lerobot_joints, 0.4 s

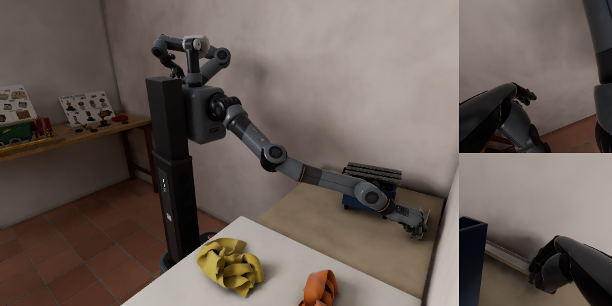R joints -1 55 20 43 40 -20 41, 369 -890 795, 43 -14 -89, 23 -94 26, 0, tips 17 39 123, 24 56 124, 6 54 125, -13 41 63. L joints 124 7 53 136 -119 -115 -105, 143 355 1238, 0 1 -100, -92 -38 0, 96, tips 17 13 122, 29 -106 123, 6 -107 125, -18 -107 121. Torso joints 637. Base. Camera -605 -1107 1424, 56 74 -37, 79 -62 -4
{"right_j1.pos": -0.6, "right_j2.pos": 54.8, "right_j3.pos": 19.8, "right_j4.pos": 42.6, "right_j5.pos": 40.2, "right_j6.pos": -20.2, "right_j7.pos": 40.9, "right_grip.pos": 0, "right_thumb_x.pos": 17.0, "right_thumb_y.pos": 39.4, "right_thumb_z.pos": 122.9, "right_index_x.pos": 24.3, "right_index_y.pos": 56.2, "right_index_z.pos": 124.2, "right_middle_x.pos": 5.6, "right_middle_y.pos": 54.3, "right_middle_z.pos": 125.1, "right_ring_x.pos": -13.2, "right_ring_y.pos": 41.0, "right_ring_z.pos": 63.2, "left_j1.pos": 123.7, "left_j2.pos": 7.2, "left_j3.pos": 53.1, "left_j4.pos": 135.8, "left_j5.pos": -118.6, "left_j6.pos": -114.9, "left_j7.pos": -104.6, "left_grip.pos": 100, "left_thumb_x.pos": 16.8, "left_thumb_y.pos": 12.7, "left_thumb_z.pos": 121.9, "left_index_x.pos": 29.1, "left_index_y.pos": -106.0, "left_index_z.pos": 123.5, "left_middle_x.pos": 5.6, "left_middle_y.pos": -106.9, "left_middle_z.pos": 124.6, "left_ring_x.pos": -18.0, "left_ring_y.pos": -107.0, "left_ring_z.pos": 121.0, "t1.pos": 637.4, "forward.pos": 0.0, "left.pos": 0.0, "turn_left.pos": 0.0}

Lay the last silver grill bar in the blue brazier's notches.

{"right_j1.pos": -9.1, "right_j2.pos": 55.5, "right_j3.pos": 22.4, "right_j4.pos": 47.5, "right_j5.pos": 46.9, "right_j6.pos": -19.6, "right_j7.pos": 38.2, "right_grip.pos": 0, "right_thumb_x.pos": 18.5, "right_thumb_y.pos": 52.1, "right_thumb_z.pos": 118.4, "right_index_x.pos": 24.3, "right_index_y.pos": 50.3, "right_index_z.pos": 122.2, "right_middle_x.pos": 5.6, "right_middle_y.pos": 47.2, "right_middle_z.pos": 121.1, "right_ring_x.pos": -13.2, "right_ring_y.pos": 40.7, "right_ring_z.pos": 62.2, "left_j1.pos": 123.7, "left_j2.pos": 7.2, "left_j3.pos": 53.1, "left_j4.pos": 135.8, "left_j5.pos": -118.6, "left_j6.pos": -114.9, "left_j7.pos": -104.6, "left_grip.pos": 100, "left_thumb_x.pos": 16.9, "left_thumb_y.pos": 12.6, "left_thumb_z.pos": 122.0, "left_index_x.pos": 29.1, "left_index_y.pos": -106.0, "left_index_z.pos": 123.5, "left_middle_x.pos": 5.6, "left_middle_y.pos": -106.9, "left_middle_z.pos": 124.6, "left_ring_x.pos": -18.0, "left_ring_y.pos": -107.0, "left_ring_z.pos": 121.0, "t1.pos": 637.4, "forward.pos": 0.0, "left.pos": 0.0, "turn_left.pos": 0.0}
